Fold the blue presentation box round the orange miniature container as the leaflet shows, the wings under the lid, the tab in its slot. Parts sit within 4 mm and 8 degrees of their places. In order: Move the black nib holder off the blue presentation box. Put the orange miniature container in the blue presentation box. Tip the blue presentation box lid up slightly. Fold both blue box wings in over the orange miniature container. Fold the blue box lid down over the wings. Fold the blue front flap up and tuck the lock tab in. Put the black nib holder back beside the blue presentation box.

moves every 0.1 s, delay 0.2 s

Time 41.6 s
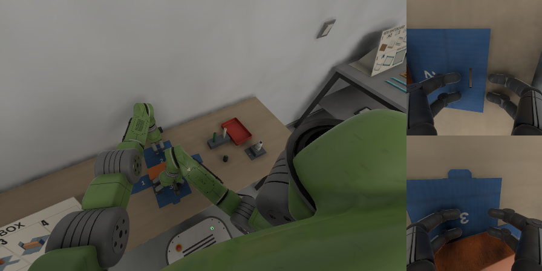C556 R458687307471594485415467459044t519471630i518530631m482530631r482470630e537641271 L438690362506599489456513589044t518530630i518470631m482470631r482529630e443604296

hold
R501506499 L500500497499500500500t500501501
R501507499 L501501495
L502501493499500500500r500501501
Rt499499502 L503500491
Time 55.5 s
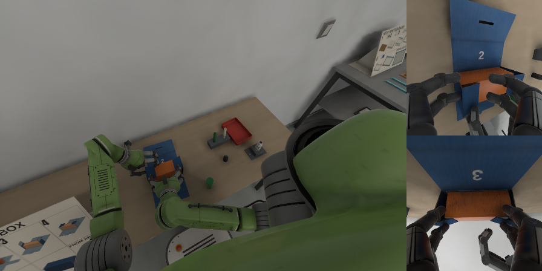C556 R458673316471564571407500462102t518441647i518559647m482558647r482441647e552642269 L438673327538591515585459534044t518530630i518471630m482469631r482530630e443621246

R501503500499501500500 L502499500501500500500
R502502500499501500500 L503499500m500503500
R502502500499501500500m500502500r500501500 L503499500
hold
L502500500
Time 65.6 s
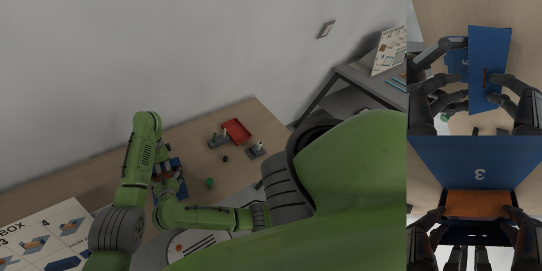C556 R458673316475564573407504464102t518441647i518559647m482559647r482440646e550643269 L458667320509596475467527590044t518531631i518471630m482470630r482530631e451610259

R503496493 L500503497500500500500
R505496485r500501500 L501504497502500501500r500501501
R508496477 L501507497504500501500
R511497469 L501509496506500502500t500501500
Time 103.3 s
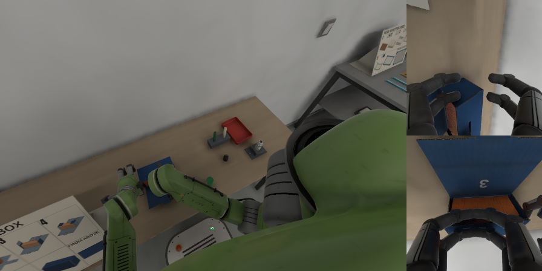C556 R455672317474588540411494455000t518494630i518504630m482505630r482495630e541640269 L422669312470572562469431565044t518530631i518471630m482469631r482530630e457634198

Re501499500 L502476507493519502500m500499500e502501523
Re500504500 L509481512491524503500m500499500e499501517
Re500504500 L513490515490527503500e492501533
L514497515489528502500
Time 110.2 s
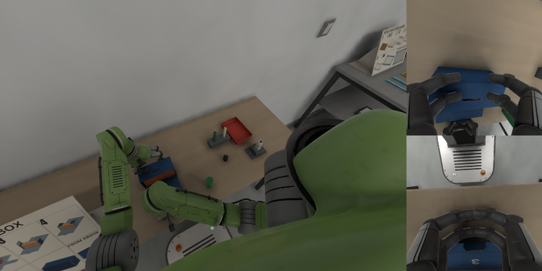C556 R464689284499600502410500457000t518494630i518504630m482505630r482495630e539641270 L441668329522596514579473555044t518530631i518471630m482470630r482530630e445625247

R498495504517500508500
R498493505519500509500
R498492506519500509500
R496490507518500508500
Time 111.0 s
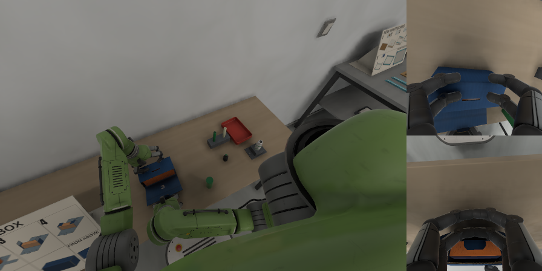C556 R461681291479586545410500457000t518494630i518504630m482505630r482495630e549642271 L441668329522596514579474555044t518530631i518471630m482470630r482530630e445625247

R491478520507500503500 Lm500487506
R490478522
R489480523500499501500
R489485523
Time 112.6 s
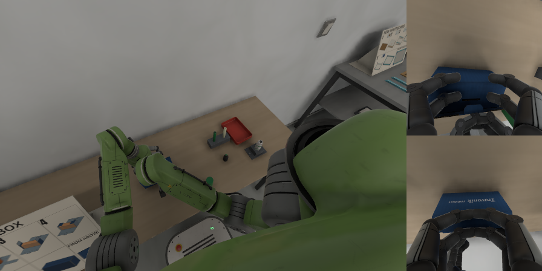C556 R449666315477593528412492454000t518494630i518504630m482505630r482495630e530639273 L441668329522596514579473555044t518530631i518471630m482470630r482530630e445625247

R498504502498501499500
R496505504495501498500
R495505506496501498500
R496503505
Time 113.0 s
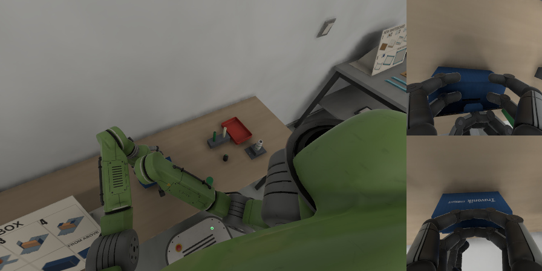C556 R449666315478594526411492454000t518494630i518504630m482505630r482495630e528639274 L441668329522596514579474555044t518530631i518471630m482470630r482530630e445625247

R498503503
R499503501
R500503500
R500503499
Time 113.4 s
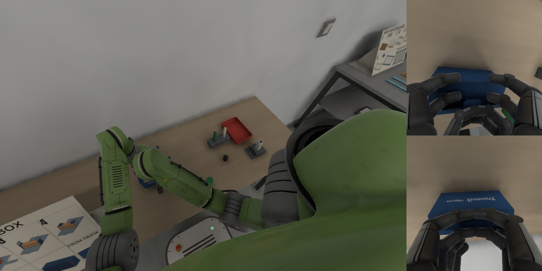C556 R448667317479595525411492455000t518494630i518504630m482505630r482495630e526638275 L441668329522596514579474555044t518530631i518471630m482470630r482530630e445625247

R501503498
R501503497
R502503496
R502504496
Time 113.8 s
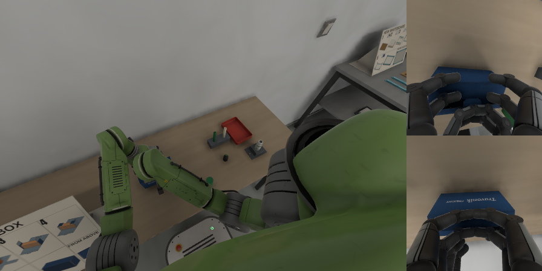C556 R448668316479594525411492455000t518494630i518504630m482505630r482495630e527639274 L441668329522596514579474555044t518530631i518471630m482470630r482530630e445625247

R502504496
R501504496
hold
hold
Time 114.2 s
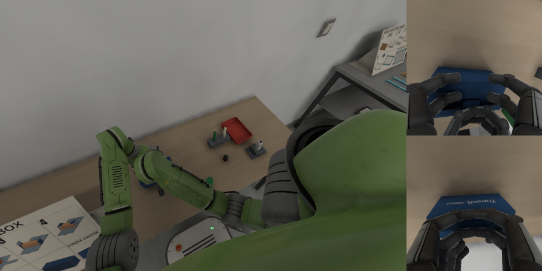C556 R449668315479594525411492455000t518494630i518504630m482505630r482495630e528639274 L441668329522596514579474555044t518530631i518471630m482470630r482530630e445625247

Lm500486507
hold
R500502500
R500502501499500499500
R500503502499499499500
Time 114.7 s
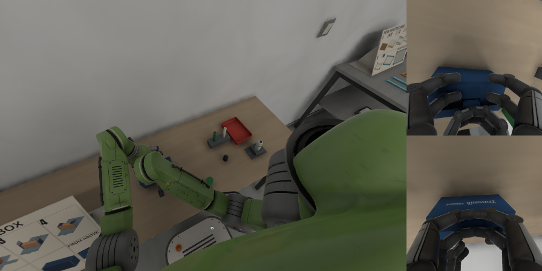C556 R449669314479594525411492455000t518494630i518504630m482505630r482495630e528639274 L441668329522596514579474555044t518530631i518471630m482470631r482530630e445625247

R499504504
R499504504
R499505503
R499507503
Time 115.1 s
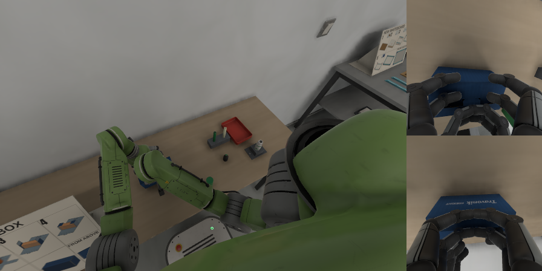C556 R448669316479595524411492454000t518494630i518504630m482505630r482495630e527639274 L441668329522596514579474555044t518530631i518471630m482470631r482530630e445625247

R500508502 Lm500486506
R501509501
R501506500
R501506499
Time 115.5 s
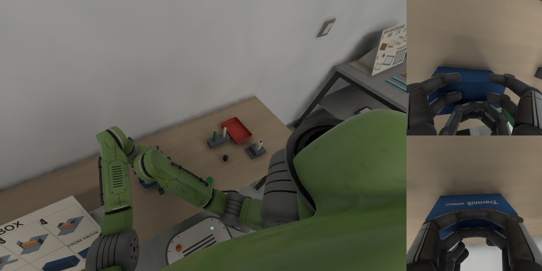C556 R448670316479595524411492454000t518494630i518504630m482505630r482495630e527639274 L441668329522596514579474555044t518530631i518471630m482470631r482530630e445625247

hold
Rr500524482
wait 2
R501502499e502496499 L500508498e501502495
R501496499e502490499 L500501498e501496495
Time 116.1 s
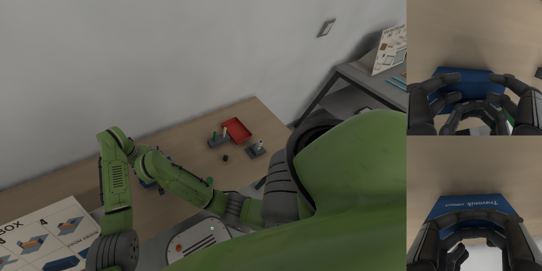C556 R448671316479595525411492454000t518494630i518504630m482505630r482495630e527639274 L441668329522596514579474555044t518530631i518471630m482470631r482530630e445625247

R501487500e501484500 L500492499e500489495
R500477500e499480501 L500482498m500487504e500484497
R500475499e499478501 L500477498m500493501e500481497
R501476498e499478500 L500476498m500508496e500479499
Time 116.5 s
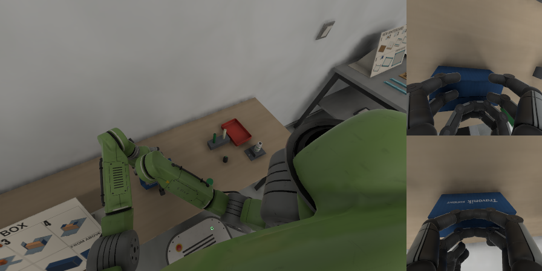C556 R449671316479595524411492454000t518494630i518504630m482505630r482495630e528639273 L442670328523596514579473555044t518530631i518471630m482458636r482530630e446626246

R501478498e500479500 L501478499m500512495e500479500
R501480499e500480500 L501480500m500511495e500480500
R500485500e501481500 L500485500e500482500
R500493500e502487499 L500492499e500488499
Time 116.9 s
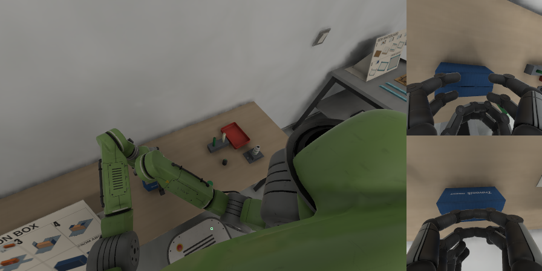C556 R449671316479595524411492454000t518494630i518504630m482505630r482495630e528639274 L442669328523596515579472555043t518530631i518471630m482468632r482530630e446626246

hold
hold
R501499499
hold
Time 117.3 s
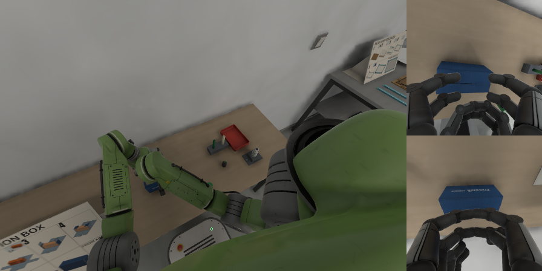C556 R449673316479595524411492454000t518494630i518504630m482505630r482495630e529639273 L442671328523596515579472555044t518530631i518471630m482470630r482530630e446627245

hold
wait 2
R510501502500495499500t501514489 L500498498
R521502505500489498500t501508493i500485488m500483487r500517487 L500497495499501501500
R533504509500482496500t500494499i500505497m500503496r500497497 L499495493499502502500
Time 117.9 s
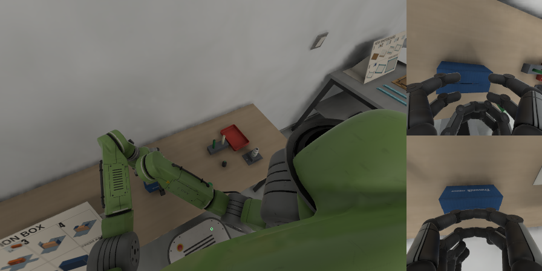C556 R450672316479595523413493452000t518494630i518504630m482505630r482495630e530639273 L442671328523596515579472555044t518530631i518471630m482470630r482530630e446627245

R542506511499476494500t500480502i500522500m500521500r500479500 L499494492499502502500
R547506513499473493500t500480501i500526502m500523501r500477501 L498493490499503502500
R549505514500472493500t500483501m500520502r500480502 L497492488499503503500
R550504514500472493500 L495491486498504503500
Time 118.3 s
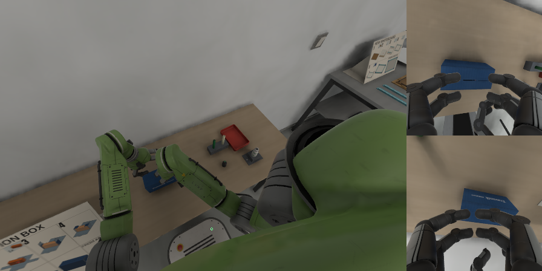C556 R466675321480597516432498427026t518478631i518520630m482520630r482480630e538639269 L441669325521597513581475552044t518530631i518471630m482470630r482530630e446625243

R551504514500472493500 L495491485498504503500
R551504514500472493500 L496491485498504503500
R551505514500471492500 L496491485498504503500
R551506514500471492500 L496491487498504503500
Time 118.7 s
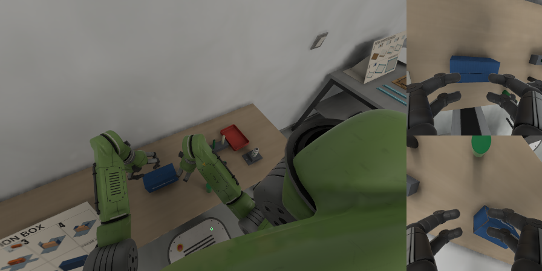C556 R487676327483598508467502406044t518470630i518529631m482529630r482471630e543636264 L439665319518598510585480548044t518530631i518471630m482470630r482530630e447623240

R550507514500473492500 L497493489498503503500
R548509514500475493500 L498494490498503503500
R500500499500500500500 L500500499500500500500
L501502503
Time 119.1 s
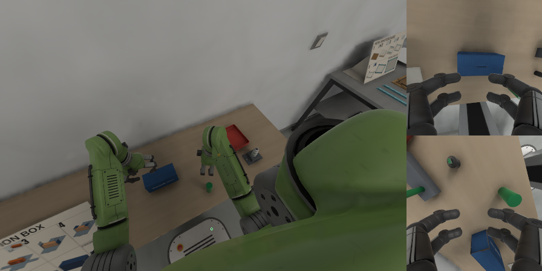C556 R507680333490600502506503400044t518470631i518530631m482530630r482470630e542633262 L437662314514599507588484545044t518530631i518471630m482470630r482530630e447620238

hold
hold
hold
R502500500
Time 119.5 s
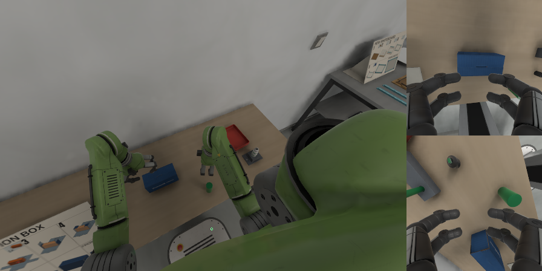C556 R503679332489599503497503400044t518470631i518530631m482530630r482470630e542634262 L437663315515599508587483546044t518530631i518471630m482470630r482530630e447621238

R506505503500497499500
R511511507500494499500
R516516511500492498500
R520518515500490497500
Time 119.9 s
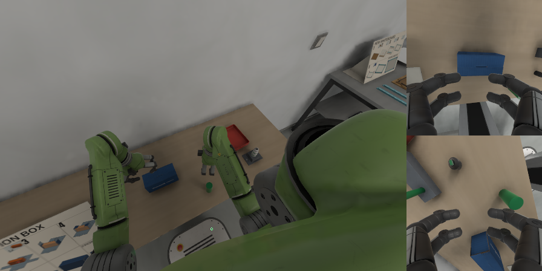C556 R505681333489599502502502400044t518470631i518530631m482530630r482470630e542634263 L437662315515599508587483546044t518530631i518471630m482470630r482530630e447621238

R524517515500488497500
R527513513501487497500
R529509510501487496500
R530505509501487496500
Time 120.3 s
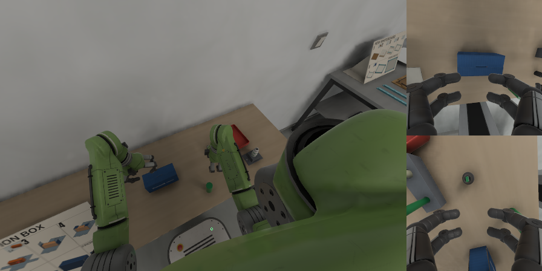C556 R514688339493600500518502402044t518470631i518530631m482530630r482470630e540635265 L437663315515599508587483546044t518530631i518471630m482470630r482530630e447621238

R530503508501488496500
R529502507500488496500
R525502506500490497500
R519501504501492497500
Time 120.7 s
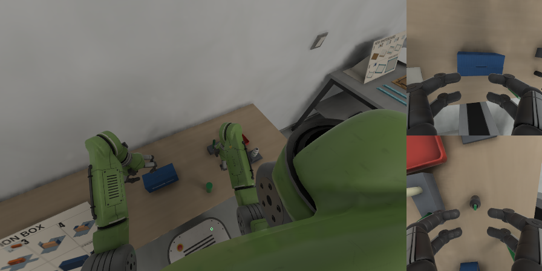C556 R527690343498600500536501407044t518470631i518530631m482530630r482470630e539634268 L437662315515599508587483546044t518530631i518471630m482470630r482530630e447621238

R510501502
R503500500500498499500
hold
hold
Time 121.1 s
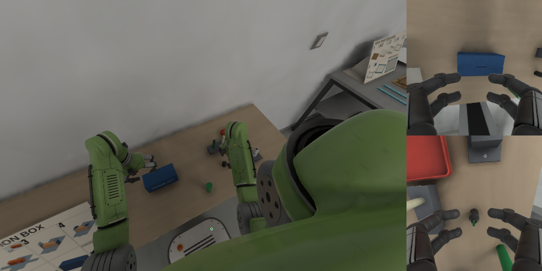C556 R532691345500600500543500410044t518470631i518530631m482530630r482470630e539634268 L437662315515599508587483546044t518530631i518471630m482470630r482530630e447621238

R500499499
hold
hold
R500499498
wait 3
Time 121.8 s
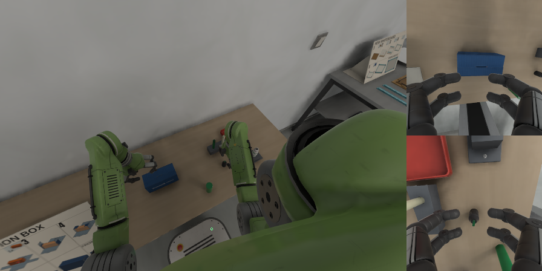C556 R532691345500600500543500410044t518470631i518530631m482530630r482470630e539634268 L437662315515599508587483546044t518530631i518471630m482470630r482530630e447621238

R501508500
R501517500
R501524499
R500526499
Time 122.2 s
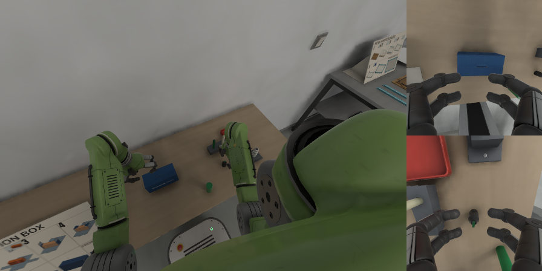C556 R532694345500600500543500410044t518470631i518530631m482530630r482470630e539635268 L437662315515599508587483546044t518530631i518471630m482470630r482530630e447621238

R500523499
R500518499
R500510499
hold
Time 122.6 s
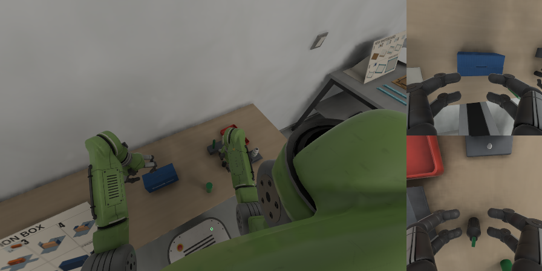C556 R532704345500600499543500410044t518470631i518530631m482530630r482470630e539637268 L437662315515599508587483546044t518530631i518471630m482470630r482530630e447621238

hold
hold
Rt500507500i500494500m500495500r500505500
Rt500513500i500489500m500489500r500511500
Rt500512500i500488500m500488500r500512500
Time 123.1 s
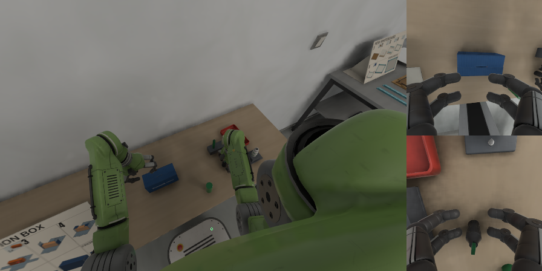C556 R532705345500600500543500410041t518471631i518529631m482529630r482471630e539637268 L437662315515599508587483546044t518530631i518471630m482470630r482530630e447621238

Rt500501500i500499500m500499500r500501500
Rt500497499i500497498m500498498r500502498
Rt500500498i500494497m500494497r500506497
Rt500504498i500492497m500492497r500508497
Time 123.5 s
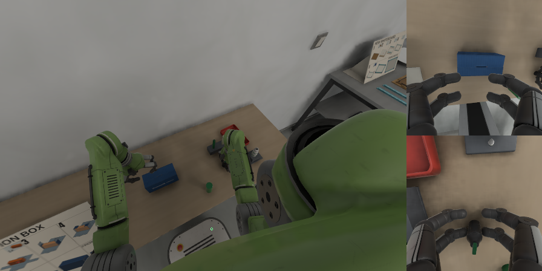C556 R532705345500600500543500410026t518479630i518521630m482521630r482479630e539637268 L437662315515599508587483546044t518530631i518471630m482470630r482530630e447621238

Rt500501501i500500501m500502501r500498501
Ri500502502m500501501r500499501
Rt500500501i500500501m500497500r500502500
Rt500503499i500495498m500493498r500507498
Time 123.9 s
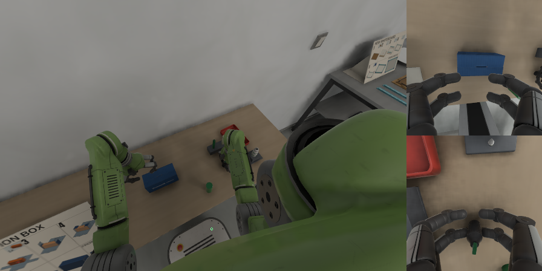C556 R532705345500600500543500410020t518481630i518516629m482520630r482480630e539637268 L437662315515599508587483546044t518530631i518471630m482470630r482530630e447621238

Rt500505498i500493497m500492497r500508497
hold
hold
hold
